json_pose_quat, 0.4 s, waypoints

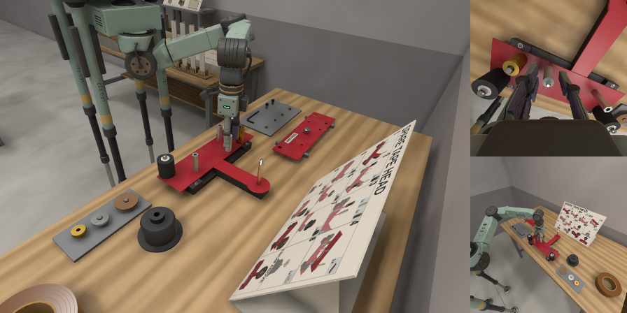R 693 18 78, 0 0 -100, 56 -83 0, 38. Base. Camera 1178 -444 522, -56 56 -61, 68 73 5
{"arm": {"position": [0.693, 0.018, 0.078], "rotation": [0.000, -0.957, -0.291, -0.001], "gripper": 0.038}, "base": [0.000, 0.000, 0.000]}

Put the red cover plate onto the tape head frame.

{"arm": {"position": [0.694, 0.024, 0.126]}}
